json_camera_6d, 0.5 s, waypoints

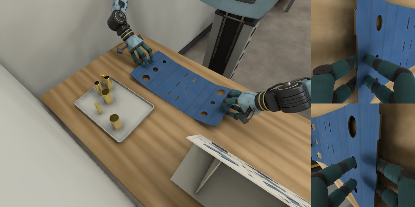R -39 -194 808, 59 76 27, -49 7 87, 20, tips 19 -18 131, 19 18 131, -19 18 131, -19 -18 131. L 270 12 658, -45 12 89, -63 -75 -21, 0, tips 19 8 129, 19 -7 130, -19 -7 130, -19 8 130. Base. Camera 594, -3 -56 -83
{"right": {"position": [-0.039, -0.194, 0.808], "rotation": [-0.639, 0.648, -0.415, -0.492, 0.071, 0.868], "gripper": 0.020, "thumb": [0.019, -0.018, 0.131], "index": [0.019, 0.018, 0.131], "middle": [-0.019, 0.018, 0.131], "ring": [-0.019, -0.018, 0.131]}, "left": {"position": [0.270, 0.012, 0.658], "rotation": [-0.639, 0.648, -0.415, -0.625, -0.751, -0.211], "gripper": 0.000, "thumb": [0.019, 0.008, 0.129], "index": [0.019, -0.007, 0.130], "middle": [-0.019, -0.007, 0.130], "ring": [-0.019, 0.008, 0.130]}, "base": [0.000, 0.000, 0.000]}

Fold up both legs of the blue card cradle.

{"right": {"position": [-0.048, -0.198, 0.813], "rotation": [-0.638, 0.648, -0.416, -0.588, -0.060, 0.807], "gripper": 0.003, "thumb": [0.019, -0.009, 0.131], "index": [0.019, 0.009, 0.131], "middle": [-0.019, 0.009, 0.131], "ring": [-0.019, -0.008, 0.131]}, "left": {"position": [0.270, 0.012, 0.658], "rotation": [-0.639, 0.647, -0.416, -0.626, -0.752, -0.208], "gripper": 0.000, "thumb": [0.019, -0.002, 0.125], "index": [0.019, 0.009, 0.122], "middle": [-0.019, 0.009, 0.122], "ring": [-0.019, -0.010, 0.121]}, "base": [0.000, 0.000, 0.000]}
